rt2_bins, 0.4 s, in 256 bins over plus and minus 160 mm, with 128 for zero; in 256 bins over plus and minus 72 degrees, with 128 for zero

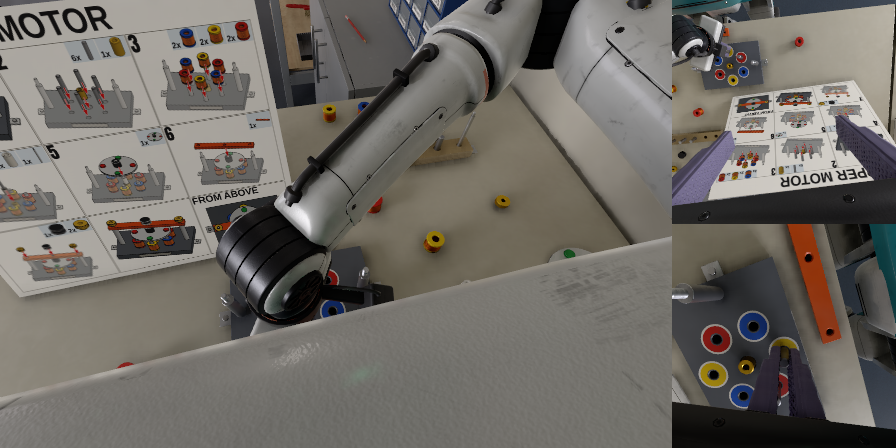R 231 7 45, 0 0 -100, -86 50 0, 11. L 397 190 476, 0 0 -100, 0 100 0, 128. Base. Head -14 60. Camera 135 -16 508, 49 -12 -87, -24 -97 0

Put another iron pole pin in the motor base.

0 128 128 128 128 128 128 204 128 128 128 128 128 128 0 128 128 128 128 128
